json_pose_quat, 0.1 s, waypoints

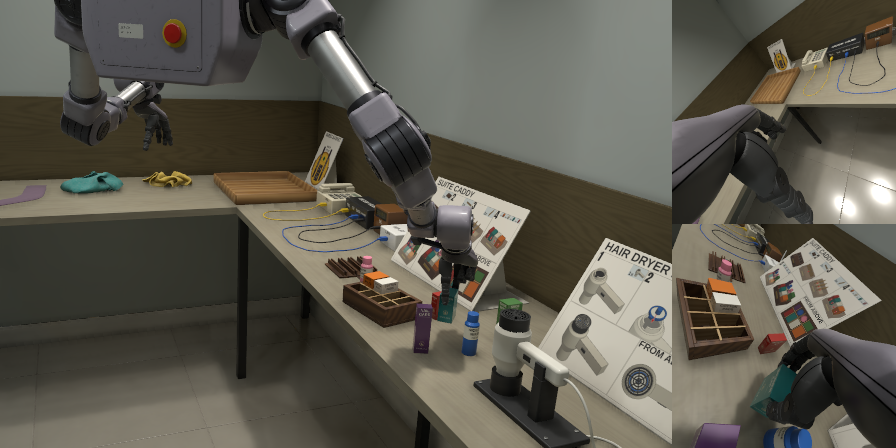R 288 -524 117, 0 0 -100, 100 -3 0, 45, tips 14 16 124, 23 76 125, 5 76 125, -12 42 56, -28 40 51. L 592 425 327, 0 0 -100, -100 0 0, 96, tips 15 12 123, 26 -105 124, 5 -106 125, -16 -106 122, -40 -102 103. Base. Camera -1123 -677 668, 92 28 -28, 31 -95 5
{"right": {"position": [0.288, -0.524, 0.117], "rotation": [0.001, -0.719, -0.695, 0.002], "gripper": 0.045, "thumb": [0.014, 0.016, 0.124], "index": [0.023, 0.076, 0.125], "middle": [0.005, 0.076, 0.125], "ring": [-0.012, 0.042, 0.056], "little": [-0.028, 0.040, 0.051]}, "left": {"position": [0.592, 0.425, 0.327], "rotation": [0.000, 0.707, -0.707, 0.000], "gripper": 0.096, "thumb": [0.015, 0.012, 0.123], "index": [0.026, -0.105, 0.124], "middle": [0.005, -0.106, 0.125], "ring": [-0.016, -0.106, 0.122], "little": [-0.040, -0.102, 0.103]}, "base": [0.000, 0.000, 0.000]}

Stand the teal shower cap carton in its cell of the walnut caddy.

{"right": {"position": [0.288, -0.525, 0.160], "rotation": [0.002, -0.719, -0.695, 0.001], "gripper": 0.031, "thumb": [0.018, 0.052, 0.113], "index": [0.021, 0.057, 0.121], "middle": [0.005, 0.057, 0.119], "little": [-0.027, 0.040, 0.051]}, "left": {"position": [0.593, 0.425, 0.327]}}
